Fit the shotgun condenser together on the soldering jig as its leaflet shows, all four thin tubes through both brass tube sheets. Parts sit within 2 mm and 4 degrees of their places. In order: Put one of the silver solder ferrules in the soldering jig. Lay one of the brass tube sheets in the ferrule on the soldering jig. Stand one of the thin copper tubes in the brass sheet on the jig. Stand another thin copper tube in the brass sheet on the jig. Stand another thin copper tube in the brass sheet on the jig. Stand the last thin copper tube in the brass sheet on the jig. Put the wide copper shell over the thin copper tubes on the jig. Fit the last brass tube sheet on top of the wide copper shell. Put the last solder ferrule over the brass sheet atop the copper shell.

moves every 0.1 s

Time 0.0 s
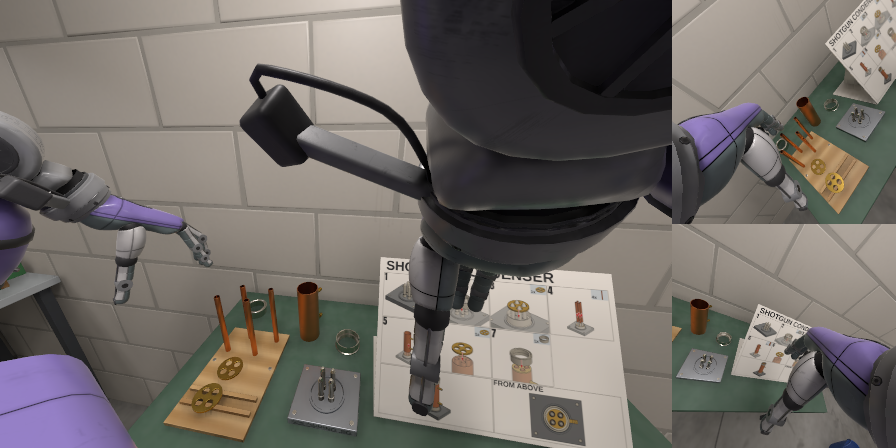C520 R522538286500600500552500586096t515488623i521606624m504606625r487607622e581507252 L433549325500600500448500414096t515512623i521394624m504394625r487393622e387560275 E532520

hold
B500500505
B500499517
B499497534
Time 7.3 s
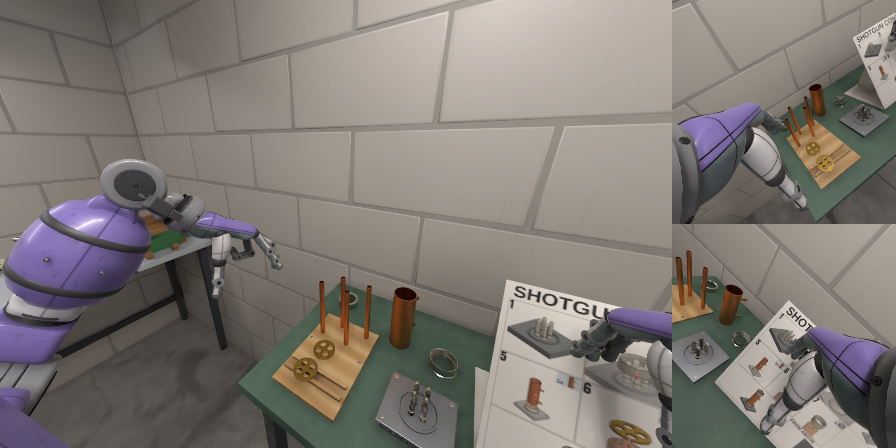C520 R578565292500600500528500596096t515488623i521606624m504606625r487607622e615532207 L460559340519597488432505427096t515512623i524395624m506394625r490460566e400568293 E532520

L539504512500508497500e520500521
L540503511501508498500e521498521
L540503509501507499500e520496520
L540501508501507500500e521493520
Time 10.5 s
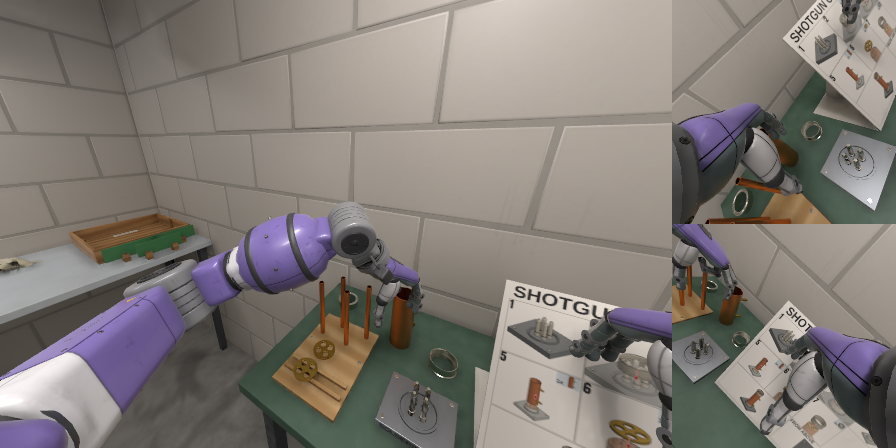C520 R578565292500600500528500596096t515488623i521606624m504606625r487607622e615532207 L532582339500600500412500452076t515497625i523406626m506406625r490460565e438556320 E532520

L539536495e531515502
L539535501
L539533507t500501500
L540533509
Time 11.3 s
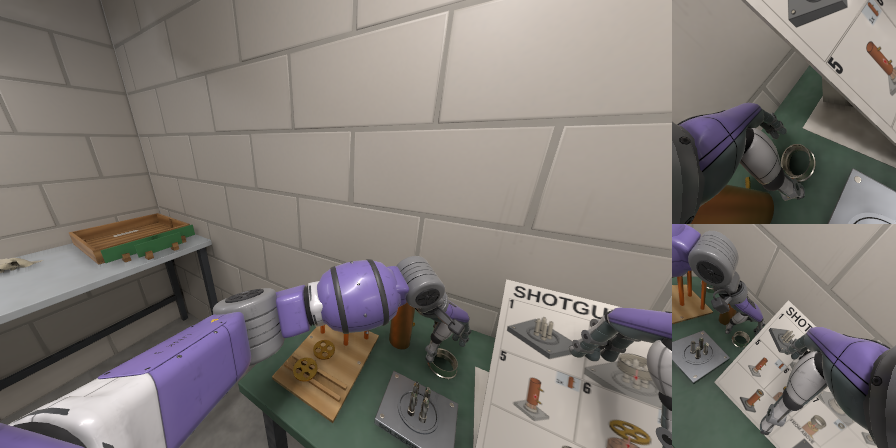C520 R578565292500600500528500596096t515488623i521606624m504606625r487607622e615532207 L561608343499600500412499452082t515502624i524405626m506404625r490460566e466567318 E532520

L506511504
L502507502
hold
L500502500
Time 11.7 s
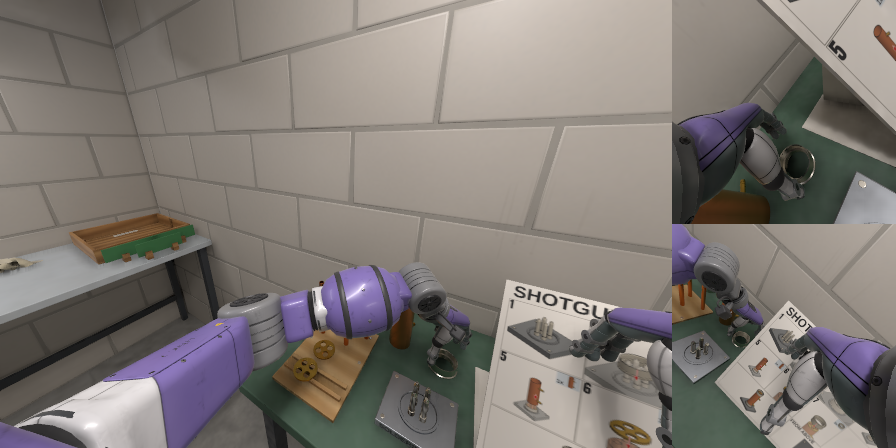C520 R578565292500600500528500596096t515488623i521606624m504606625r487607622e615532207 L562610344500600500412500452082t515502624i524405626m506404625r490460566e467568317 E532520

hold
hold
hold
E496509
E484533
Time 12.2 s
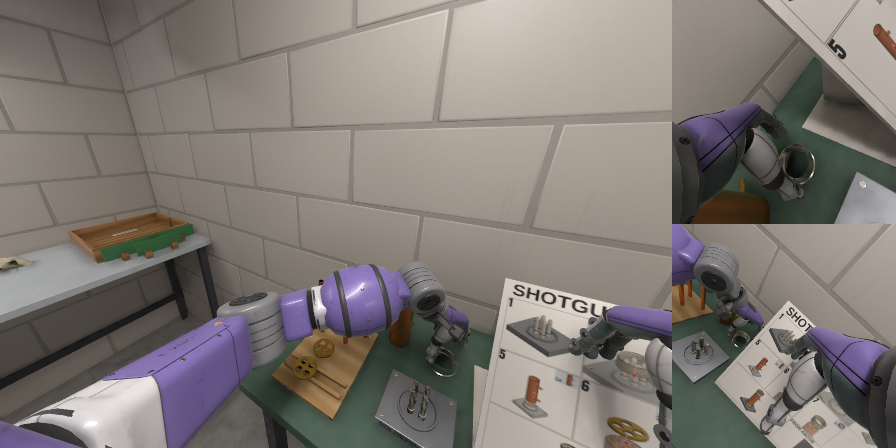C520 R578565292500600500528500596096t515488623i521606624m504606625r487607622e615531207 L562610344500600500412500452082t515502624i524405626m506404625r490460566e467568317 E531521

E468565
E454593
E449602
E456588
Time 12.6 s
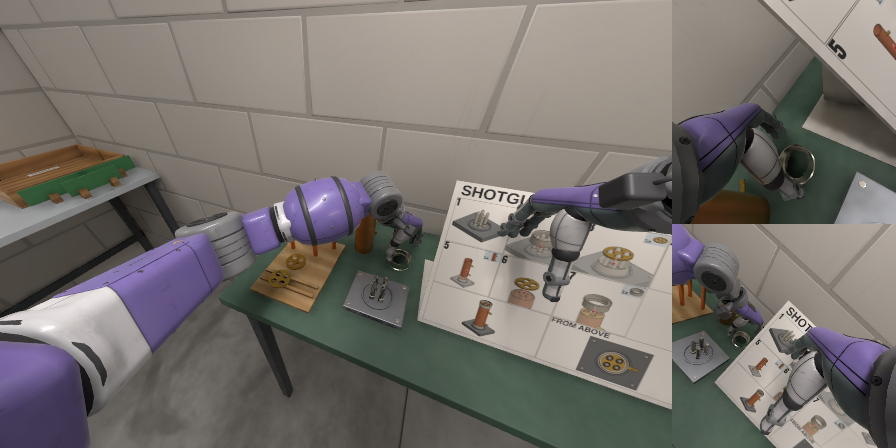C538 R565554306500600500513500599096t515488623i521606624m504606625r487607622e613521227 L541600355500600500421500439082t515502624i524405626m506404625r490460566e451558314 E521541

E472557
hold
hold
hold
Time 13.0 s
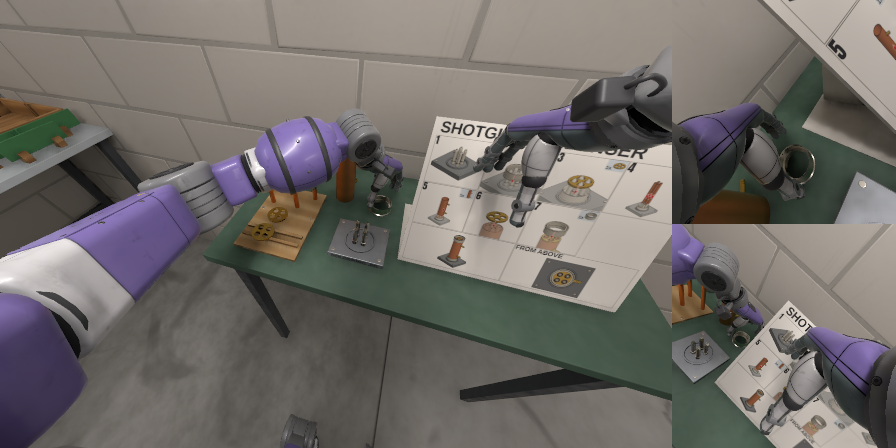C549 R562555319500600500503500600096t515488623i521606624m504606625r487607622e618521246 L534600366500600500427500432082t515502624i524405626m506404625r490460566e448558317 E517550

hold
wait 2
L499508500
L498515501
L498519501
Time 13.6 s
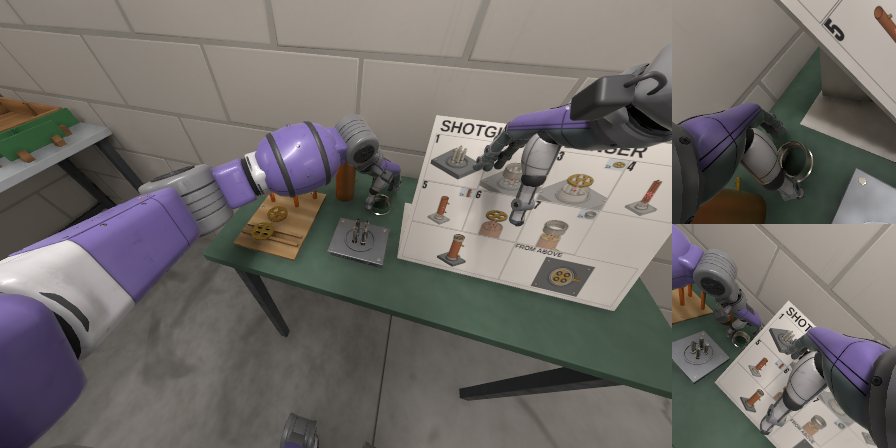C550 R562555319500600500503500600096t515488623i521606624m504606625r487607622e618521246 L533604366500600500427500432082t515502624i524405626m506404625r490460566e448559316 E517550

L499517501
L500511500
hold
L500500500
hold
Lt500496500i500502500m500503500
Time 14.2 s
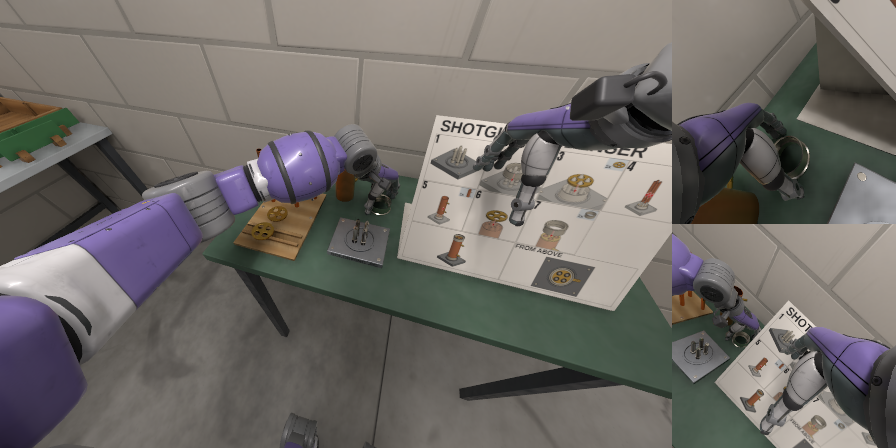C550 R562555319500600500503500600096t515488623i521606624m504606625r487607622e618521246 L533607367500600500427500432082t515502624i524405626m506404625r490460566e448561315 E517550

Lt500491500i500508500m500508500
Lt500487500i500511500m500512500
Lt500488500i500511500m501512500
Lt500497500i500501500m500501500
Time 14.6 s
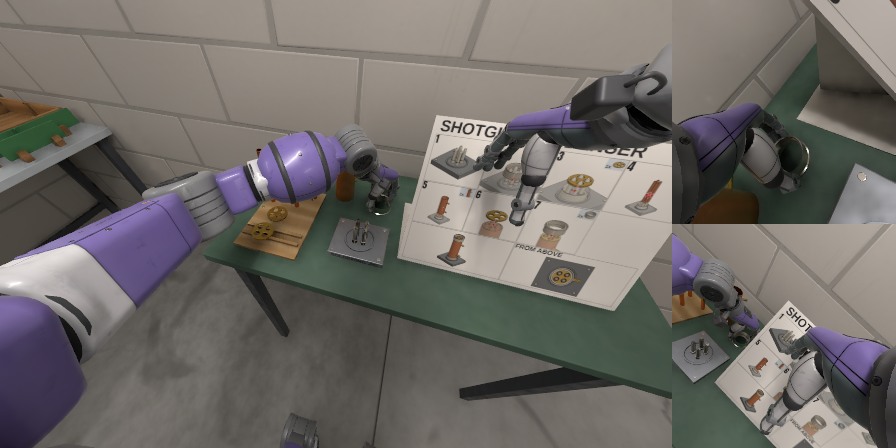C550 R562555319500600500503500600096t515488623i521606624m504606625r487607622e618521246 L533607366500600500427500432057t515489624i524417626m506417625r490460566e448561315 E517550

Lt500490500i500504500m500504500r500500498
Lt501482498i499507499m500507498r500500497
Lt501476496i499512499m500512498
Lr500500497
Lt501478496i499513499m500512498r500500497
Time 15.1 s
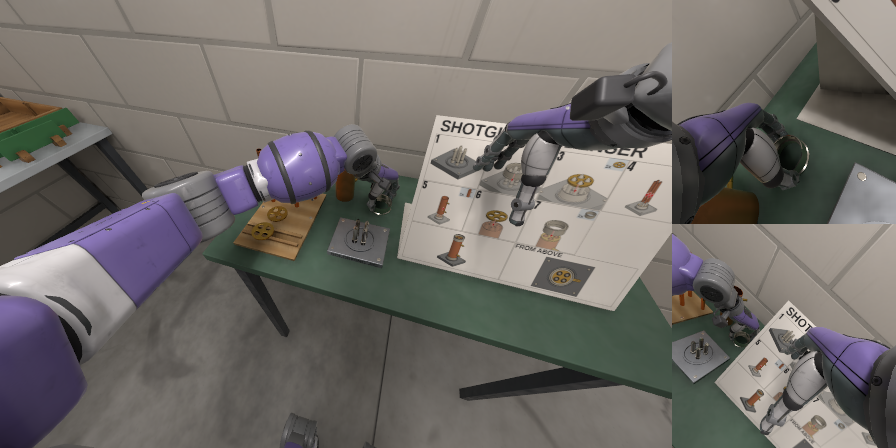C550 R562555319500600500503500600096t515488623i521606624m504606625r487607622e618521246 L533607366500600500427500432053t515485624i524417625m506417625r490460563e448561315 E517550

Lt501480497
Lt501482497i499512499m500511498r500500497
Lt501484498i499509500m500509499
L500498499t501487498i499507499m500507499r500499497
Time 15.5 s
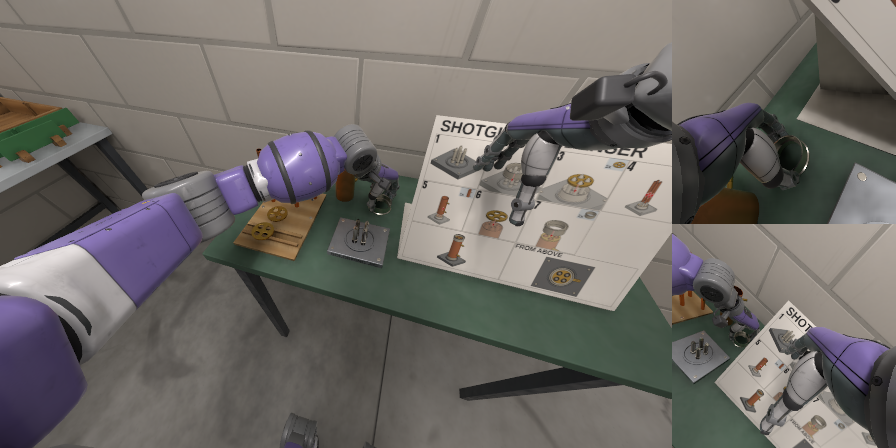C550 R562555319500600500503500600096t515488623i521606624m504606625r487607622e618521246 L533607367500600500427500432053t515486624i524417625m506418625r490460559e448561315 E517550

L500486499t501489499m500506500r500499497
L500472498500501500500m500506499e497485506
L498458495500504500500t501489499i500506500r500499498
L494451488500508500500m500505499
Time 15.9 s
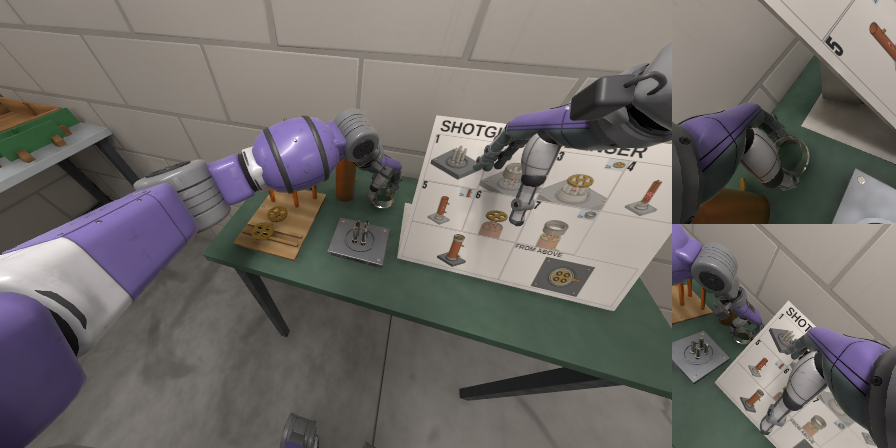C550 R562555319500600500503500600096t515488623i521606624m504606625r487607622e618521246 L533597365500600500425500433054t515487624i524418625m506418625r490458556e447556317 E517550

L487459476500509500500r499498499
L481470464500510500500t501488499i499506500
L476486455499510500500t501487499
L474495452499509500500m500506499e461499489
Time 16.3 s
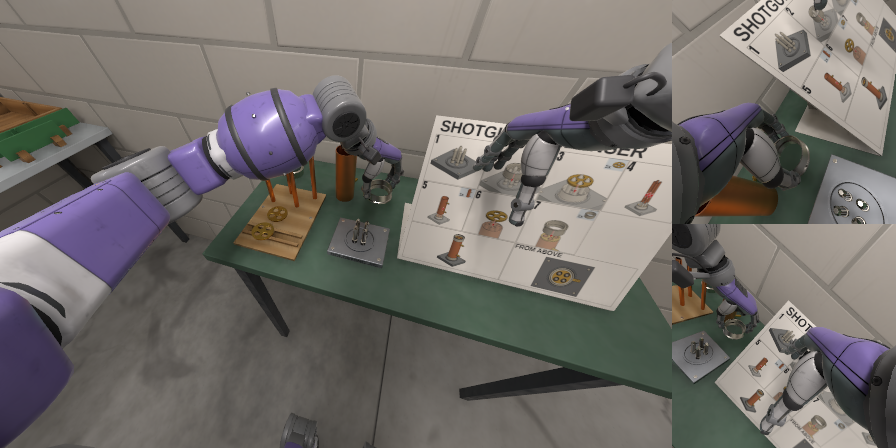C550 R562555319500600500503500600096t515488623i521606624m504606625r487607622e618521246 L526585353500600501417501444054t515487625i524417626m506418625r489457555e436553316 E517550

L474501453499508501500
L479501461499507500500t501487498i499507499
L486505474499505500500
L493507486t500486498
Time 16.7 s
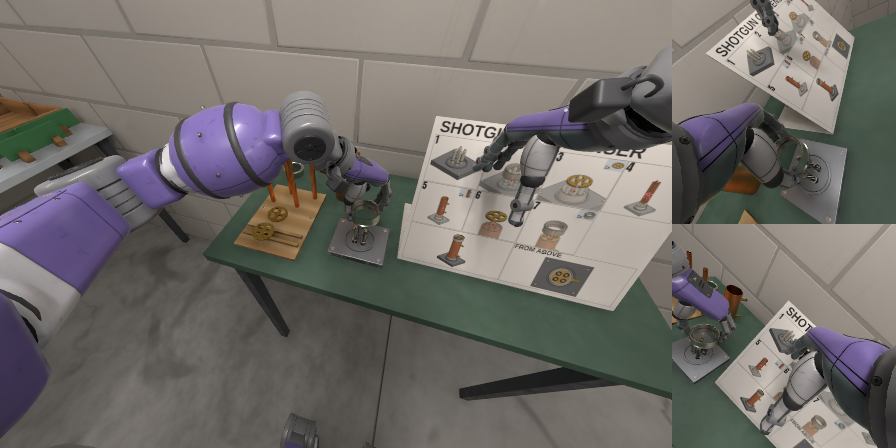C550 R562555319500600500503500600096t515488623i521606624m504606625r487607622e618521246 L517585337501600501412501452054t515487624i524418625m506418625r489456555e423554312 E517550

L498508495499501501500
L500505499t500487499
L500503500
hold
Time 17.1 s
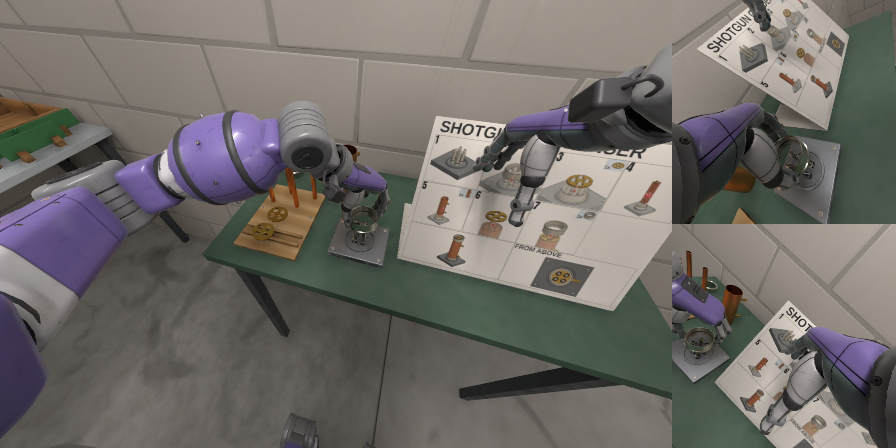C550 R562555319500600500503500600096t515488623i521606624m504606625r487607622e618521246 L517588335500600500412500453054t515487624i524418625m506418625r489456555e423554311 E517550

hold
hold
hold
L499511501t501488499
L499523502
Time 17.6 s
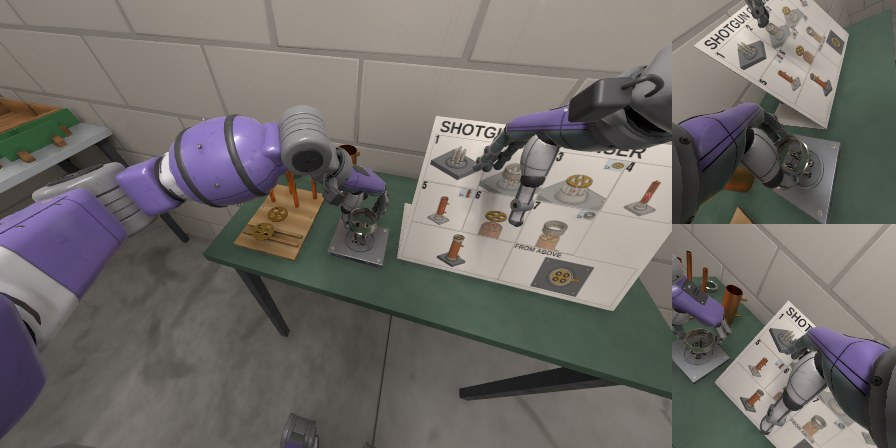C550 R562555319500600500503500600096t515488623i521606624m504606625r487607622e618521246 L516591336500600500412500453054t515487625i524418625m506418625r489456555e423555311 E517550

L499531502
L500530501500500499500t501487498
L500524499
L499516499
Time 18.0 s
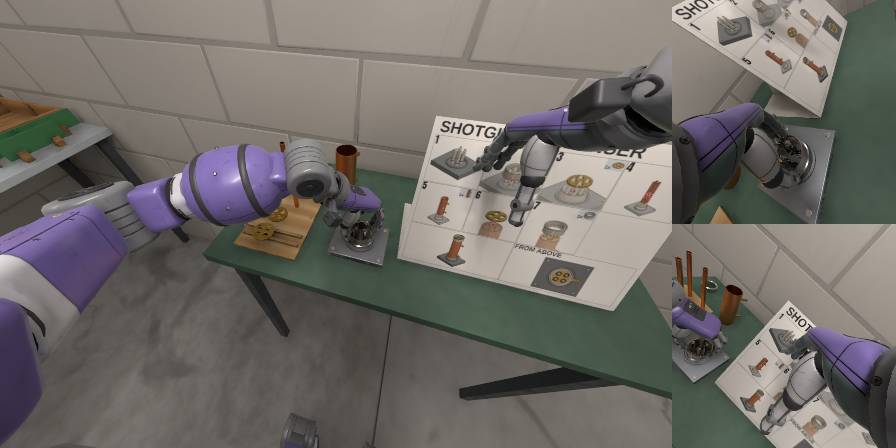C550 R562555319500600500503500600096t515488623i521606624m504606625r487607622e618521246 L516602336500600500412500453054t515487624i524418625m506418625r489456555e422560308 E517550

L499509499
L500505500
hold
hold
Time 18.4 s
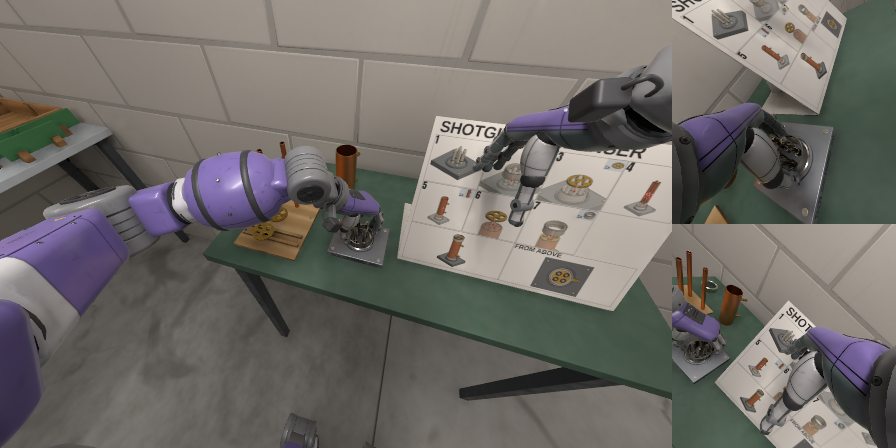C550 R562555319500600500503500600096t515488623i521606624m504606625r487607622e618521246 L516604336501600500412501453056t515488624i524417625m506418625r489456555e422562307 E517550

hold
L500501500t500493500i500503500m500503500
Lt500501500i500501500m500501500
Li500499500m500499500
Lt500501500i500498500m500498500
Lt500502500i500497500m500497500
Lt500503500i500497500m500497500
Lt500509500i500492500m500492500r500502504
Lt500510500i500492500m500492500r500501505
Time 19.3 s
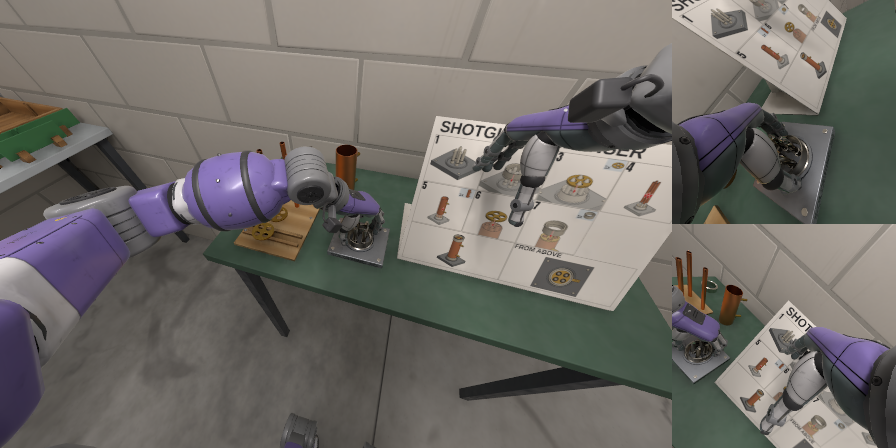C550 R562555319500600500503500600096t515488623i521606624m504606625r487607622e618521246 L516604336500600500412500453068t515494624i524411625m506411626r489458557e422562307 E517550

Lr500501505
Lm500497500r501501505
Lr501501505
Lr501501504
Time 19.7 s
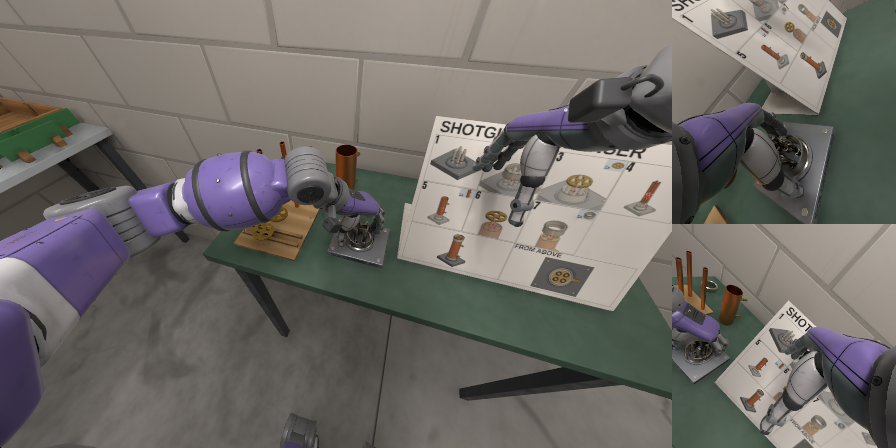C550 R562555319500600500503500600096t515488623i521606624m504606625r487607622e618521246 L516604336501600500412500453078t515500624i524407625m506407626r490459564e422562307 E517550

L501499500r500501503
hold
hold
hold
L500493500
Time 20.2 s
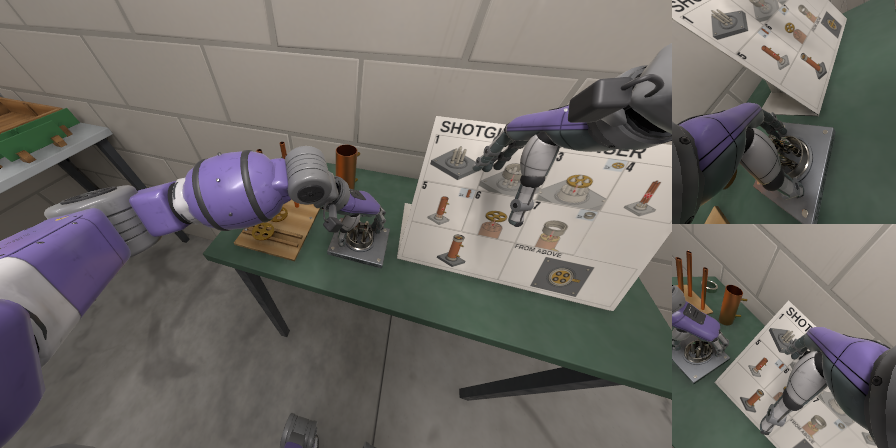C550 R562555319500600500503500600096t515488623i521606624m504606625r487607622e618521246 L516604336500600500412500453078t515500624i524407625m506407626r490460566e422562307 E517550

L500481500
L499470500
L498464500e499482508
L494460496500501500500e495479507
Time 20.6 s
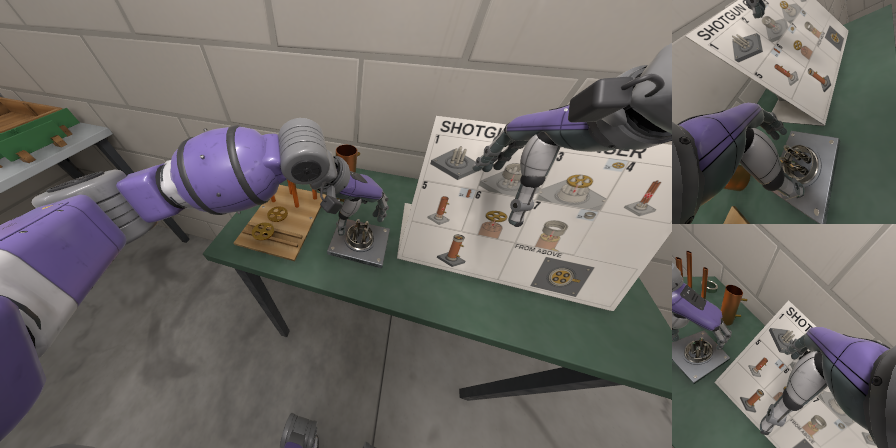C550 R562555319500600500503500600096t515488623i521606624m504606625r487607622e618521246 L516591336501600500412501453078t515500624i524407625m506407626r490460566e422557310 E517550

L488457489500503500500e490479503
L482453484500504500500e485476500
L479450482500505501500
L473455486499505501500
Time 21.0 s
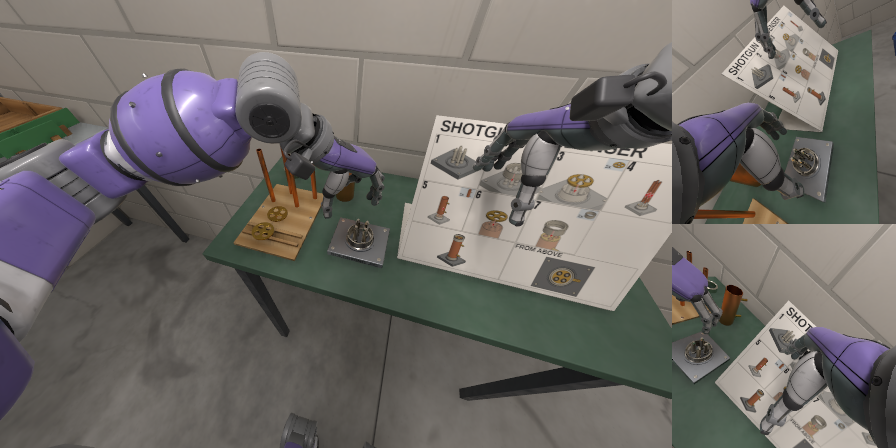C550 R562555319500600500503500600096t515488623i521606624m504606625r487607622e618521246 L508572329500600501409501458078t515500624i524407625m506407626r490460566e416547310 E517550

L464462494499506500500
L455474505499506500500
L449488514499505500500
L447498519499505500500
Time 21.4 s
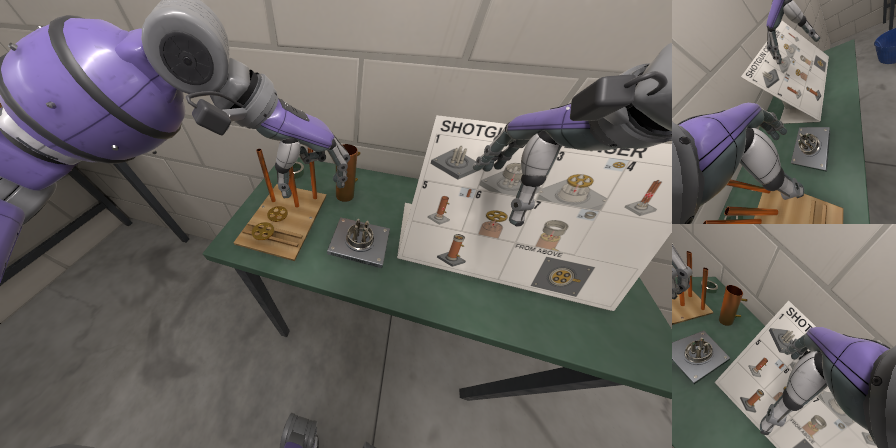C550 R562555319500600500503500600096t515488623i521606624m504606625r487607622e618521246 L490563332501600500406501465078t515500624i524407625m506407626r490460566e403540302 E517550

L445502521499505500500
L447502523500505501500
L450500528500505501500
L461500535500505501500
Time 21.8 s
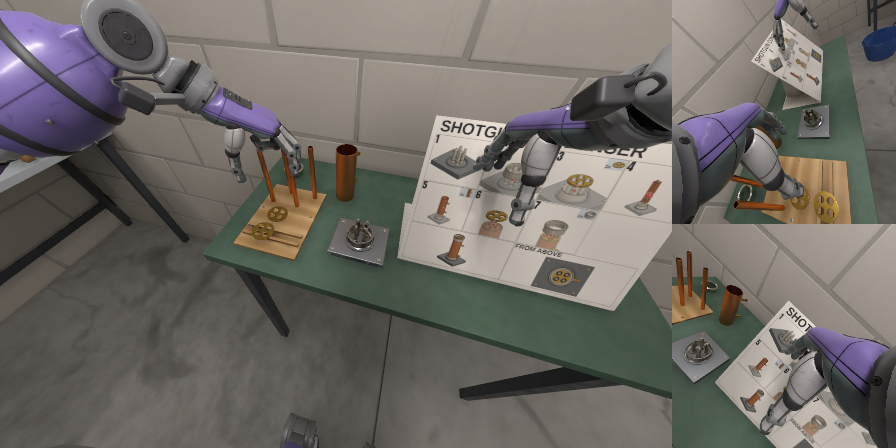C550 R562555319500600500503500600096t515488623i521606624m504606625r487607622e619521247 L469563342501600500404500472078t515500624i524407625m506407626r490460566e393537292 E517550

L474501545500505501500e512502514
L489502542500504500500
L496504532500503501500
L499506516
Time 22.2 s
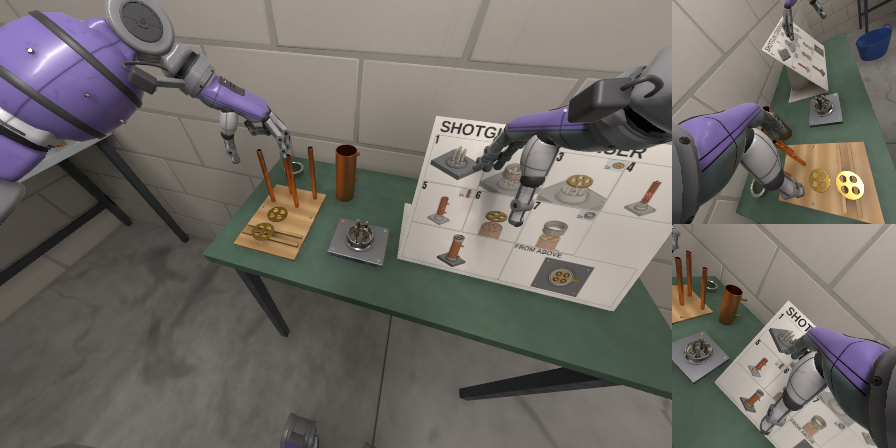C550 R562555319500600500503500600096t515488623i521606624m504606625r487607622e618521246 L464565357500600499403500478078t515500624i524407625m506407626r490460566e398539298 E517550

L500505506
hold
hold
hold
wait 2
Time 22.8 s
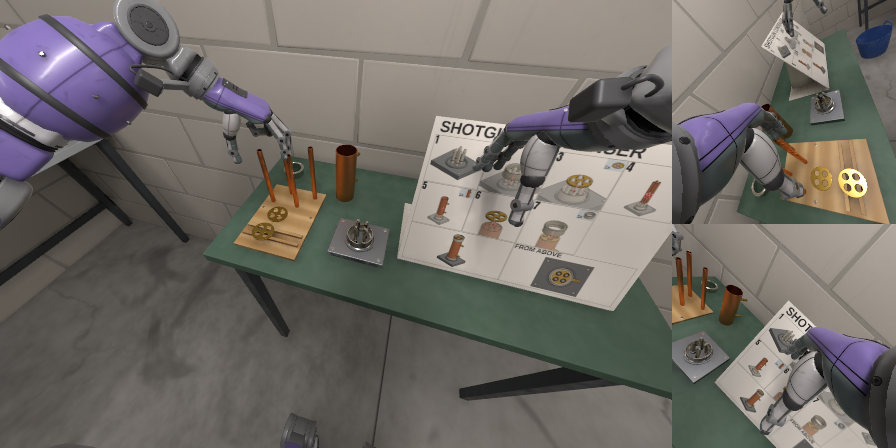C550 R562555319500600500503500600096t515488623i521606624m504606625r487607622e618521246 L464566358500600500403500477078t515500624i524407625m506407626r490460566e399540299 E517550

hold
Lm500501500
Lt500503500i497496500m499513497
Lt500507500i494492500m499536482
Lt500510499i493490499m500544463
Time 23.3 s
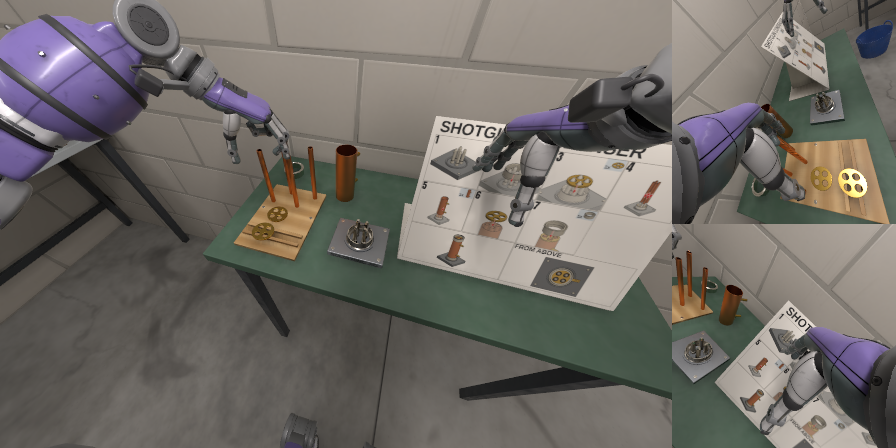C550 R562555319500600500503500600096t515488623i521606624m504606625r487607622e618521246 L464565358500600500403500477074t515505624i520400625m505432616r490460566e399540299 E517550

Lt500509499i494492499m501535458
Lm501515470
hold
Lm500501494
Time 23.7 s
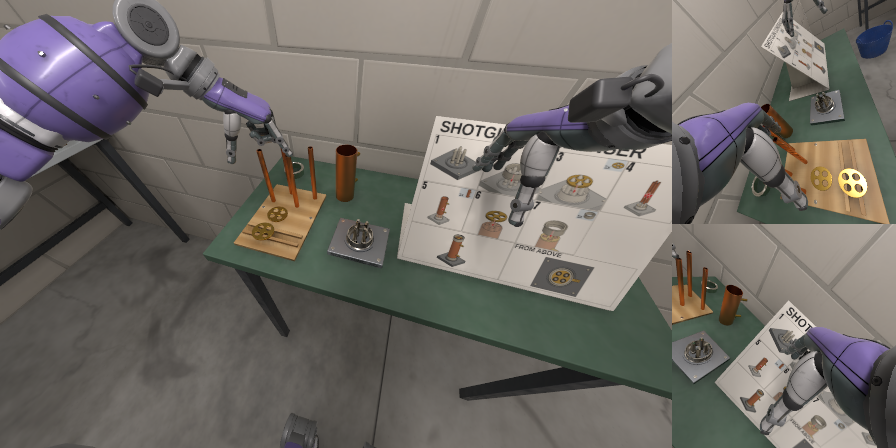C550 R562555319500600500503500600096t515488623i521606624m504606625r487607622e618521246 L464565358500600500403500477071t515512623i515396624m506456578r490460566e399540299 E517550

Lm500500495
hold
Lm500500498
L500501500t500495501i500501500
L500511500t500489501i499507501
